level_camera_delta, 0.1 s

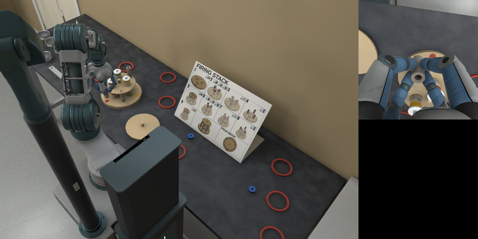R -359 1004 1104, 0 100 0, -13 0 99, 16, tips 0 -17 157, 17 0 157, 0 18 157, -19 0 157. Base. Camera 1907, 0 74 67, 100 0 0

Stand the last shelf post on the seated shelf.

R535473530500489500485t500508497i488500494m500488494r512500494 B500500500
